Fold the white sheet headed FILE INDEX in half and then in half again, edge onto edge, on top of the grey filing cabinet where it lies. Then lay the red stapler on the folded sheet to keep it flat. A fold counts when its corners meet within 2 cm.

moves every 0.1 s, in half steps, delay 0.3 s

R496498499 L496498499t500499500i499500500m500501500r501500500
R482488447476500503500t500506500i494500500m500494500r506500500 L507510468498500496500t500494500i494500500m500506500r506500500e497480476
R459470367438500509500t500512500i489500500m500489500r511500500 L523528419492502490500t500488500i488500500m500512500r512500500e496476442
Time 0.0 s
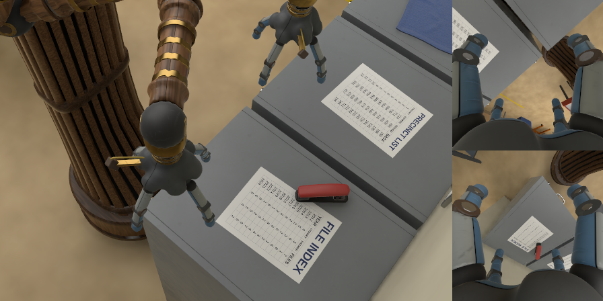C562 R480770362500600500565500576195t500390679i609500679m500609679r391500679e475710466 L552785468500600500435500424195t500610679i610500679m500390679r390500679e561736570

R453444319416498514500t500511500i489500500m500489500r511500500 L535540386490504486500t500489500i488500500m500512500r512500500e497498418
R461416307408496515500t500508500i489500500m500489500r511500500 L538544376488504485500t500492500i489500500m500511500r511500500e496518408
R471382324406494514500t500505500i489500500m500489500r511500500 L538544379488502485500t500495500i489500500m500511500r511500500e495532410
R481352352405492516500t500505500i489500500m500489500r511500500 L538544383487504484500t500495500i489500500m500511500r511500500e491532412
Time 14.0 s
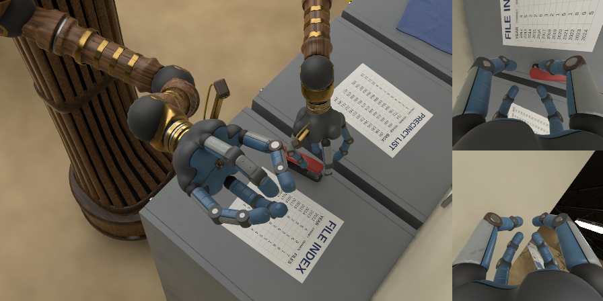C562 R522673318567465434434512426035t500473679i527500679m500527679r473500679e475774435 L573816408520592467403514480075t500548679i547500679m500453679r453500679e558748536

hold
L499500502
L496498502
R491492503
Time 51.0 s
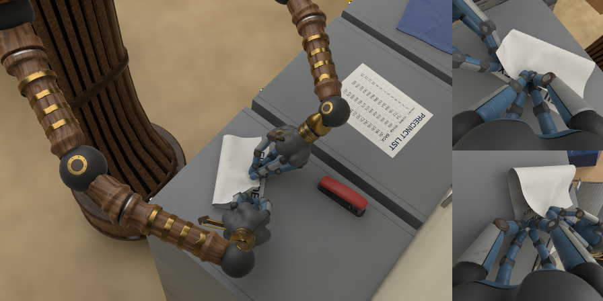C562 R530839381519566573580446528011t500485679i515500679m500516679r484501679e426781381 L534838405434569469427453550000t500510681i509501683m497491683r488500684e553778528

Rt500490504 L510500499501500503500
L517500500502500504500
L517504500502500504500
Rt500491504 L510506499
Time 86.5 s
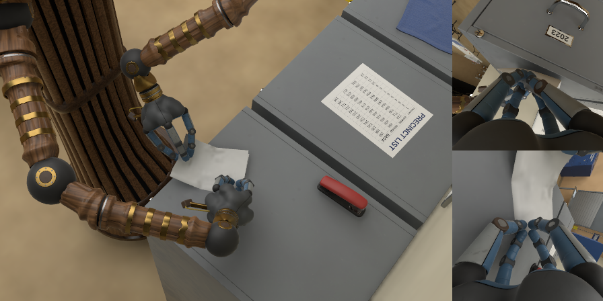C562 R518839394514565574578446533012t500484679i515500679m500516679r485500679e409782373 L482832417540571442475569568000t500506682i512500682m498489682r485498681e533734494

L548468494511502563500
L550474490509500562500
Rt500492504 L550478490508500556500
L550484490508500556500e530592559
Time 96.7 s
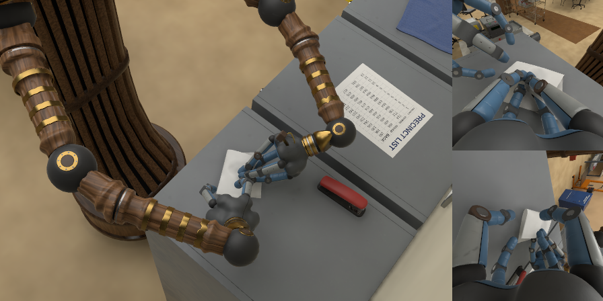C562 R513830382490573568552446566076t500452679i547500678m500548678r452500679e421770376 L526833403412540476454440566000t500505682i511498682m497489683r485497681e545788516

L494498501
hold
R499498504
hold
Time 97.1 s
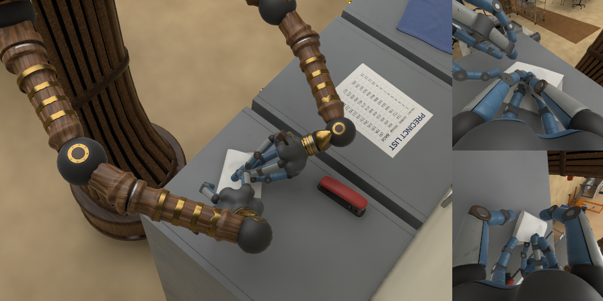C562 R512829384482574565543447573076t500452679i547500678m500548678r452500679e427767379 L525833403412540476454440566000t500505682i511498682m497489683r485497681e545786516

R498496506
hold
hold
hold
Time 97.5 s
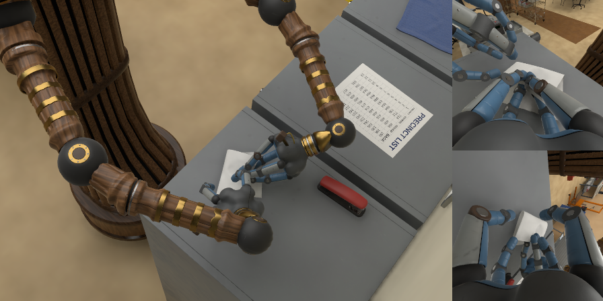C562 R512829384482574565543447573076t500452679i547500678m500548678r452500679e428767379 L525833403412540476454440566000t500505682i511498682m497489683r485497681e545786516

Rt500510503i493500502m500493502r487500502
Rt500509504r484500503
Rt500509503i493500501m500493501r484500502
Rt500513500i493500501m500493501r484500501
R497498505t500516497i493500501m500493501r485500500
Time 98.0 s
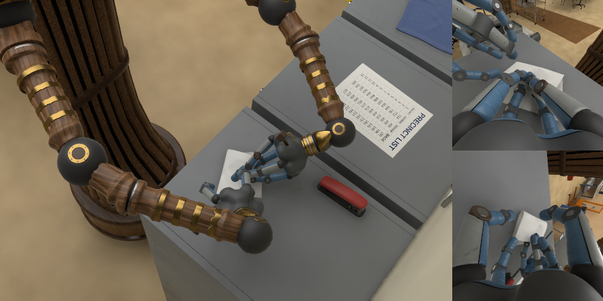C562 R512828384482574565543447573073t500454680i546500679m500547679r449500679e427767379 L525833403412540476454440566000t500505682i511498682m497489683r485497681e545786516

Rt500515497i493500501m500493501r486500499
Ri493500501m500493501r488500499
Rt500504499i491500500m500493501r489500498
Ri490500498m500493500
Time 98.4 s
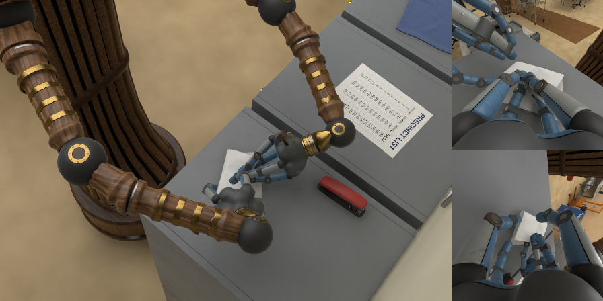C562 R512828384482574565543447573047t500471681i537500681m500538681r428500681e427767379 L525833403412540476454440566000t500505682i511498682m497489683r485497681e545786516

Ri489500497m500493500
Rm500493500
Rm500493500
Rm500493500
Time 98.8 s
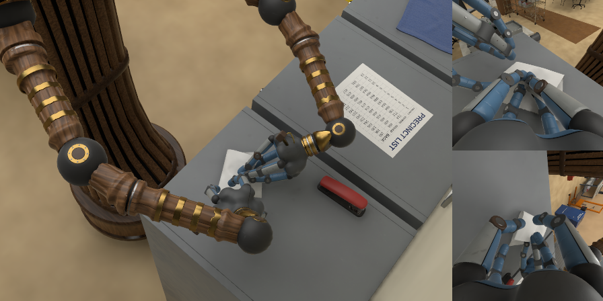C562 R512828384482574565543447573030t500480679i527500681m500530682r415500680e427767379 L525833403412540476454440566000t500505682i511498682m497489683r485497681e545786516

Rm500492499
Rm500490498
R495498504m500490497
Rm500493497
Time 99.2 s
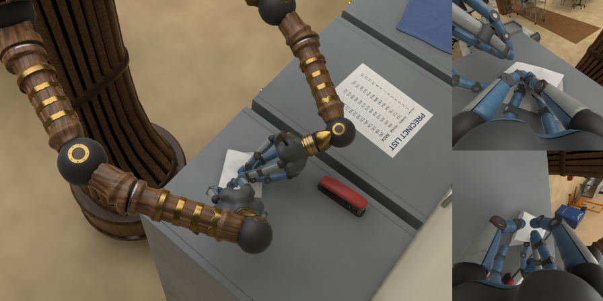C562 R512828384482574565543447573022t500480679i520500679m500522682r413500679e427767379 L525833403412540476454440566000t500505682i511498682m497489683r485497681e545786516

hold
hold
R508498532502500501500
R517498557503500502500
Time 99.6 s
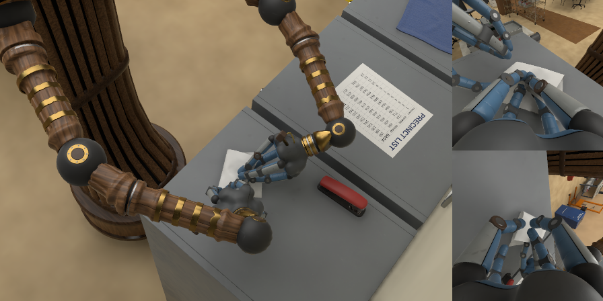C562 R512828384482574565543447573011t500480679i520500679m500511680r413500679e427767379 L525833403412540476454440566000t500505682i511498682m497489683r485497681e545786516

R515502556502500504500
R510506538501498503500
R504510522
R499512512
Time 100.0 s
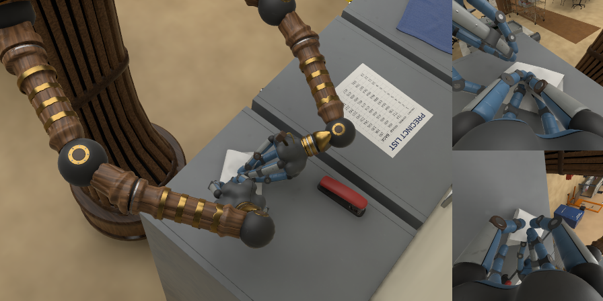C562 R514828390481573565544447572010t500480679i520500679m500510679r413500679e428768379 L525833403412540476454440566000t500505682i511498682m497489683r485497681e545786516

R495512504
R496508502e518500512
hold
Rr498499500
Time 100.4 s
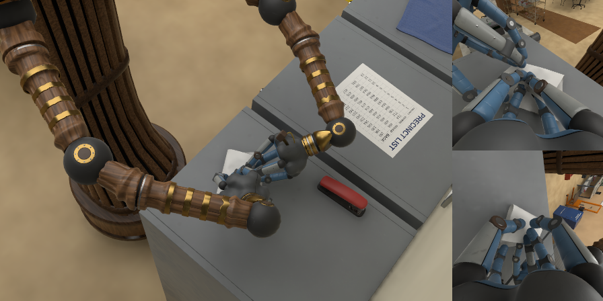C562 R516831395480573565544447573010t500480679i520500679m500510679r413500679e430770381 L525833403412540476454440566000t500505682i511498682m497489683r485497681e545786516

Rr497497499
Rr496497499
R498500503501500503500r495496499
R501502503500500507500r494496499
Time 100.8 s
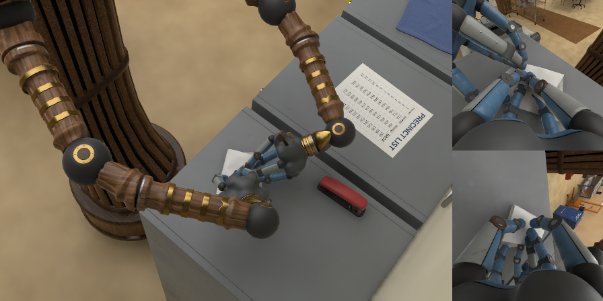C562 R516832395480573565543447573010t500480679i520500679m500510679r414501679e429770381 L525833403412540476454440566000t500505682i511498682m497489683r485497681e545787516

R505502503499500512500r493495499
Rr492495500
Rr492494500 L501500506500498500500
Rr492494500 L504500515499492497500
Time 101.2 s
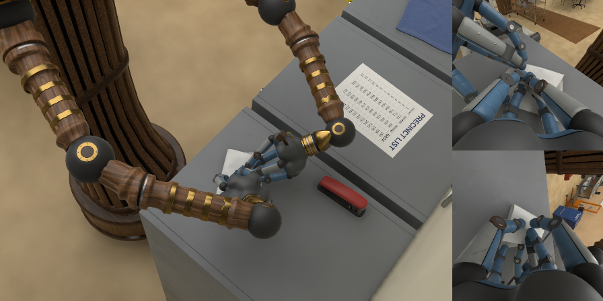C562 R516832395478572566545448573010t500480679i520500679m500510679r414501678e431770382 L525833403412540476454440566000t500505682i511498682m497489683r485497681e545787516

Rr491493499 L510500524500486493500
Rr489493499 L518500527499484494500
Rr488493498 L524500528498482499500
Rr487493498 L526500522500484500500
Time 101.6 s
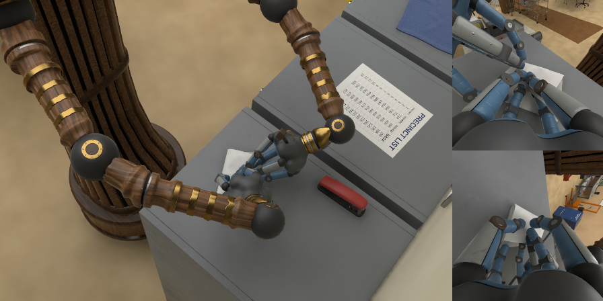C562 R517831394477572566545448573010t500480679i520500679m500510679r416501679e434769383 L526834404414542472451441564000t500505682i511498682m497489683r485497681e547787519

Rr486493498 L524500514500486500500
Rr486494498 L513500506
Rr486496498
Rr485497498 L498500499
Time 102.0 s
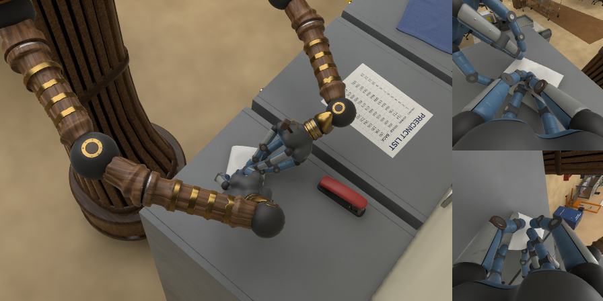C562 R517831395477572565545448573010t500480679i520500679m500510679r415499679e433770383 L532834409418543462442442557000t500505682i511498682m497489683r485497681e552789533

R496506502501502506500r485497498
R496506502r485497498
R498506503499500504500
hold
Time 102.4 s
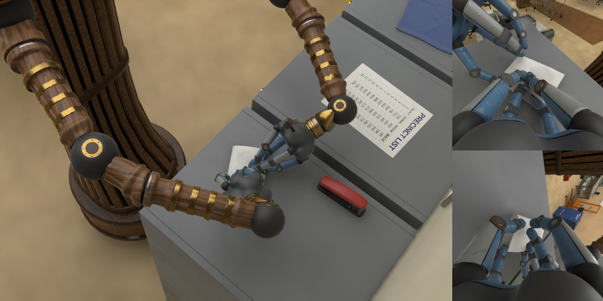C562 R517831395477572566545448573010t500480679i520500679m500510679r415500679e434770383 L533834409419543460441442556000t500505682i511498682m497489683r485497681e553789535

R498498503500500500500r485495497
Rr485494497
Rr488494498
Rr494495500
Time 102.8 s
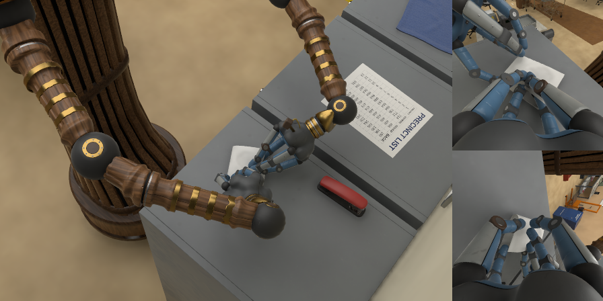C562 R517831395477572565546449573010t500480679i520500679m500510679r414501678e434770383 L533834409419543460441442556000t500505682i511498682m497489683r485497681e553789535

Rr498496502
Rr502497503
R494510508499510504500r505498503 L500500500
R492516516501524506500r507498502 L501500498501498498500
R490518522502532504500r506497500 L502500497501496498500
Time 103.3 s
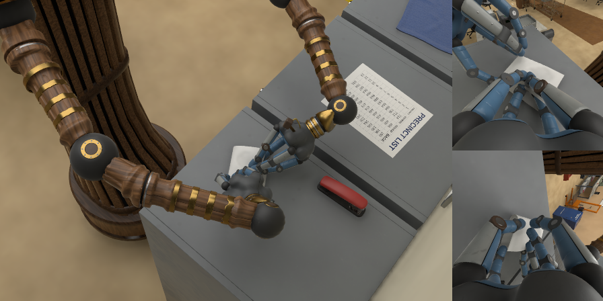C562 R517831394478572566545448573010t500480679i520500679m500510679r409499678e433769383 L533834409419543460441442556000t500505682i511498682m497489683r485497681e553789535

R489516524504532501500r503493499 L502502497
R492514523505530496500r497489497e448528480 L501500498
R494514523502530494500r492489497e444520479
R494516520499528490500r488489497
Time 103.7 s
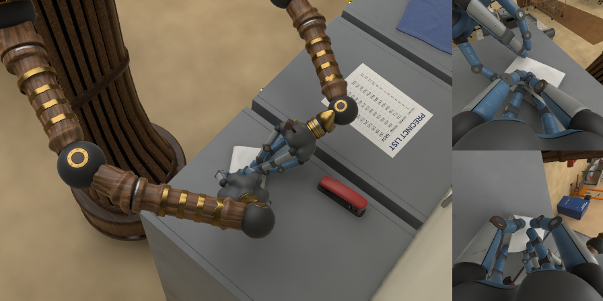C562 R518832397489573568555448565010t500480679i520500679m500510679r417504680e424772378 L534835408420544459440442555000t500505682i511498682m497489683r485497681e553789535

R492518516497524486500r485489498 L499500502
R489520512496516485500r488489499
R490522508494508484500r491489500
R492522504493504486500r494489500
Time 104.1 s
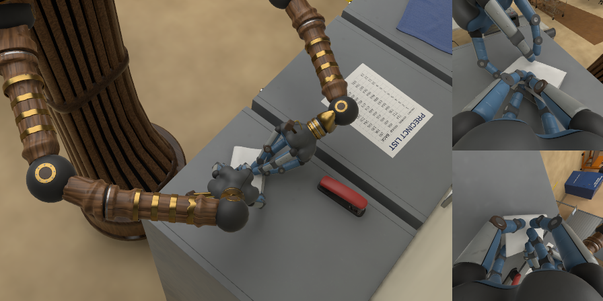C562 R518834401510573568563443553010t500480679i520500679m500510679r417502677e407777371 L535835408420544459440442555000t500505682i511498682m497489683r485497681e552789534

R494522501493502488500r497489501
R496516499496502495500r498489501
Rr499489502
R496510502502502504500
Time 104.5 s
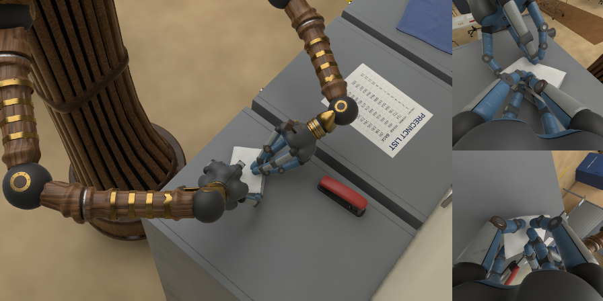C562 R517837403526574562557437552009t500481679i520500679m500510679r415501677e394782369 L535835408420544459440442555000t500505682i511498682m497489683r485497681e552789534

Rr496489501e513498502
Rr492489500
Rr489489499
Rr486489498
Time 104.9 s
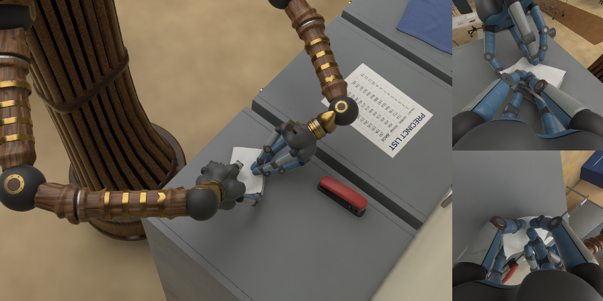C562 R517838403530574560554435554008t500482678i520500679m500510679r418502679e391784369 L535835408420544459440442555000t500505682i511498682m497489683r485497681e552789534

R499510502r483489497
L499498502
R500510500r484489497 L499498502
Rr485489497
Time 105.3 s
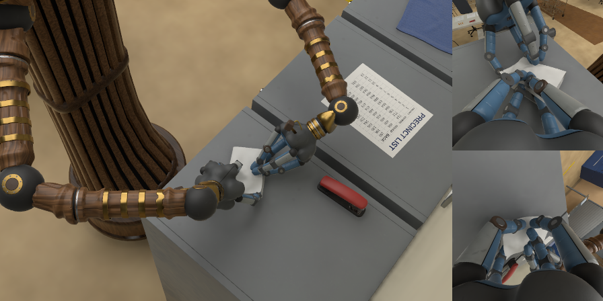C562 R516838403530574560554435553008t500482678i520500679m500510679r416501679e390783369 L535835408420544459440442555000t500505682i511498682m497489683r485497681e552789534

hold
Rr488489498
Rr491489499
R499510502501502506500r493489500
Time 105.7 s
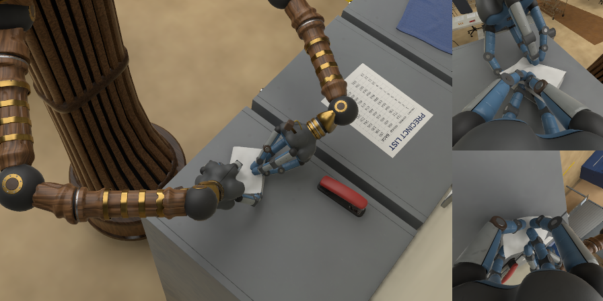C562 R516838403530574560554435553008t500482678i520500679m500510679r411501678e390783369 L534835408420544459440442555000t500505682i511498682m497489683r485497681e552789534

R496510502497502498500r495489500
R495510504492502490500r497489501
R495508504489506491500r499490501 L498498503
R493504503490514493500r503494501
R496502502491526499500r506499500
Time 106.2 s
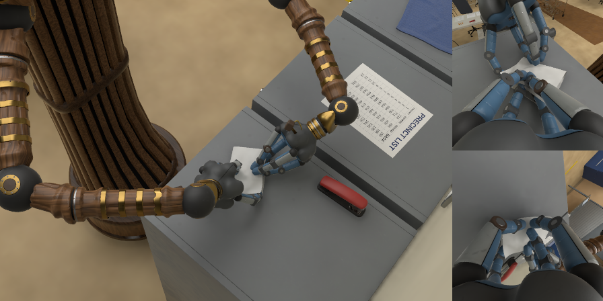C562 R516838403533574558551434555008t500482678i520500679m500510679r410499679e389784369 L535835408420544459440442555000t500505682i511498682m497489683r485497681e552789534

R498502503490534501500r505507500e477474492
R497502505487538501500r503511499
R498502506482536502500r500506499
R499502509473528501500r499501499
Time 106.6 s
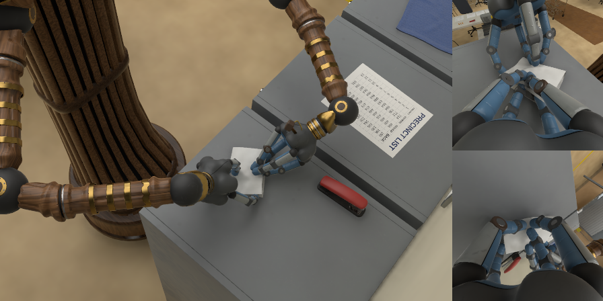C562 R516839403544577546556436553006t500484677i520500679m500510679r413494680e381784368 L535835408420544459440442555000t500505682i511498682m497489683r485497681e552789534

R502502511464520500500r498498500
R502502511461518500500
R502504511461512500500
R502504511463496502500e551462503
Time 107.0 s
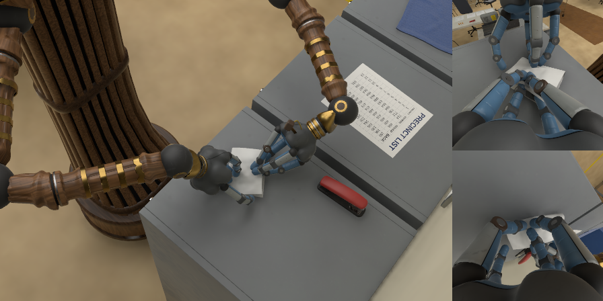C562 R516840403552583522568445549005t500485677i520500679m500510679r414501679e378773365 L534835408420544459440442555000t500505682i511498682m497489683r485497681e552789534

R499506509467486502500e545462504
R499506504480490501500e525482502
hold
hold
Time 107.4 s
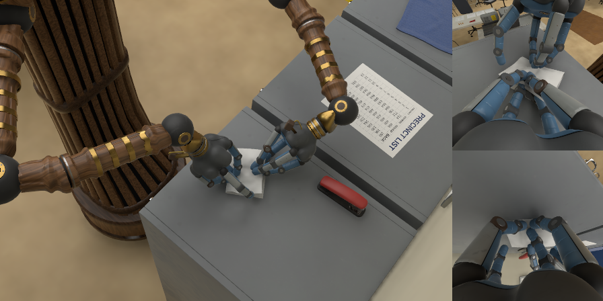C562 R517840405552586497569460560006t500484677i519500678m500509679r413500679e385763365 L535835408420544459440442555000t500505682i511498682m497489683r485497681e552789534

R498506499499500502500
hold
Ri502499501
Rm500507501r517500501
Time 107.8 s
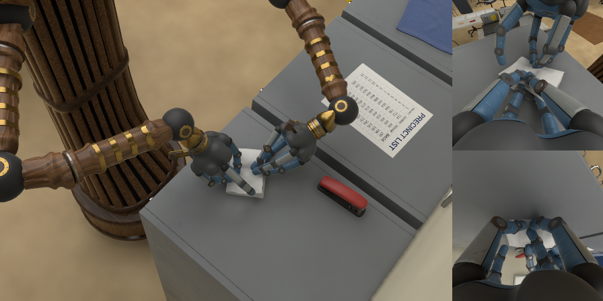C562 R517840405551586494567464564006t500484677i518501678m500509679r413500679e388760365 L535835408420544459440442555000t500505682i511498682m497489683r485497681e552789534

Rr516500501
Rm500507501r509500503
Rm500507501r506500503
Rm500507501r507500503
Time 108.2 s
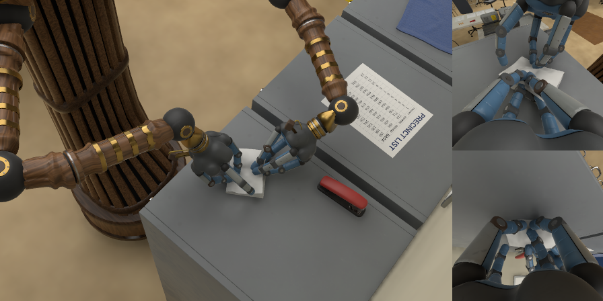C562 R517840405551586494567464565008t500484677i518501678m500512678r421500680e388759365 L535835408420544459440442555000t500505682i511498682m497489683r485497681e552789534

Rm500507500r511500501
Rm500507500r512500501
Rm500507501r512500500
Rr512500500
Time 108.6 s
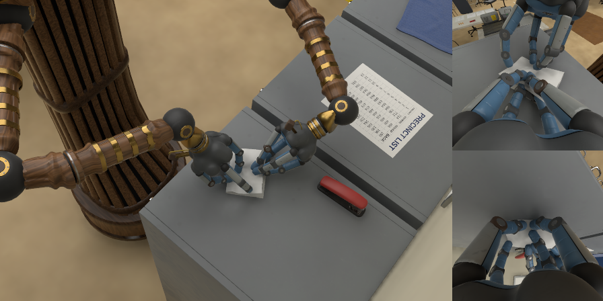C562 R517840405551586494567464565013t500484677i518501678m500517678r431500683e388759365 L535835408420544459440442555000t500505682i511498682m497489683r485497681e552789534

Rr512500500
Rr511500500
Rr512500499
Rr512500498
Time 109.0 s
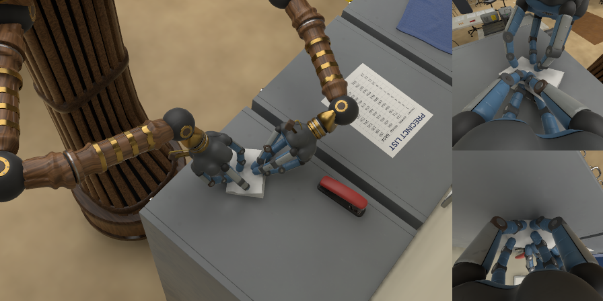C562 R517840405551586494567464565020t500484677i518501678m500523678r445500683e388759365 L535835408420544459440442555000t500505682i511498682m497489683r485497681e552789534

R498502499r512500498
R499490502r512500498
R498476506r511500498
R500468522r510500498
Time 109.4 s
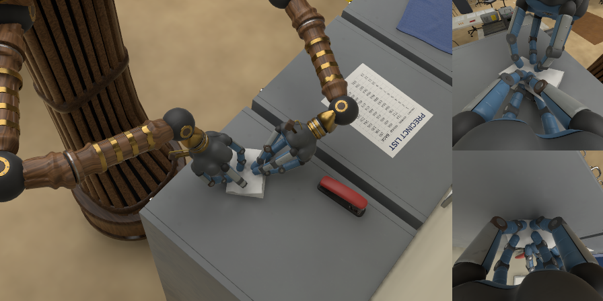C562 R517840405551586494567464565021t500484677i518501678m500524679r460500682e388759365 L535835408420544459440442555000t500505682i511498682m497489683r485497681e552789534

R501470542
R505482561
R507492558
hold
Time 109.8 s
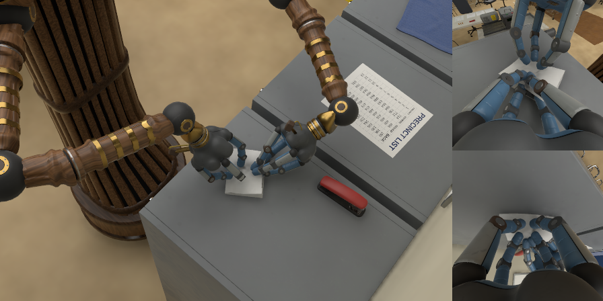C562 R517835408551586494568465565025t500481679i519500679m500525679r473500680e389757365 L535835407420544459440442555000t500505682i511498682m497489683r485497681e552789534

R500500507
hold
Rt500497500i503500500m500498500r502500500
R502502508501502498500t500495500i505500500m500500499r500500499
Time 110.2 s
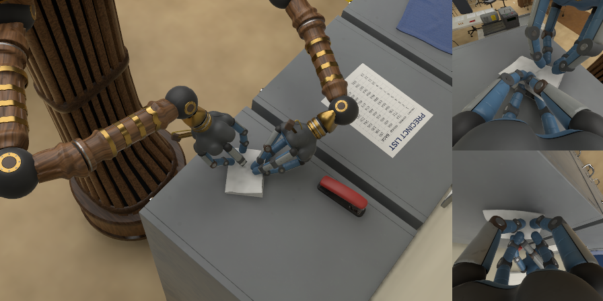C562 R518833416551586493568465565025t500481679i520500679m500525679r475500679e394757366 L535835408420544459440442555000t500505682i511498682m497489683r485497681e552789534

R508508520502504497500m500500499
R507514519m500501500r499500500
R503520509 L499498504
R499522504
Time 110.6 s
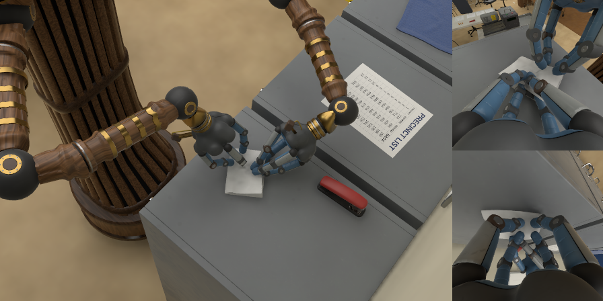C562 R519834417551586494568464564028t500477679i523500678m500524678r476500679e395758366 L534835408420544459440442555000t500505682i511498682m497489683r485497681e552789534

R496520502
R497512501t500499500
R496506502i502499501
R496492502
